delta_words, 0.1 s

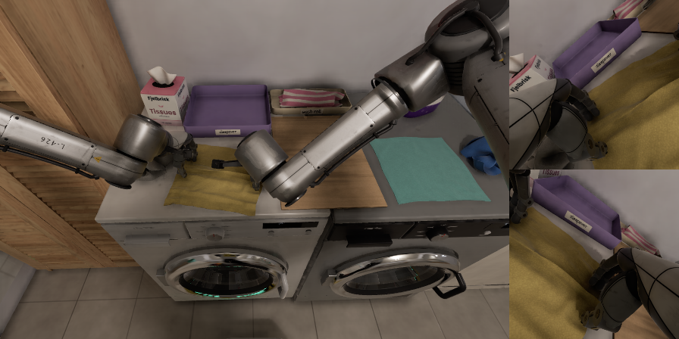R 7 527 430, 0 100 2, 12 -2 99, 46, tips 13 20 134, 25 81 135, 7 82 135, -11 82 132. L -191 528 474, 1 100 1, -13 1 -99, 45, tips 13 -20 134, 25 -81 136, 7 -80 135, -11 -81 131. Base. Head 0 49. Camera 548, 0 76 65, 100 0 0

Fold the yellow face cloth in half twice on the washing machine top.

R left 2 up 4 near 9 cw 2 open 1t499500500i500500500m500500500r500500500 L left 2 up 4 near 13 cw 2 open 13t499507500i500492500m499491500r500491500 B500500500
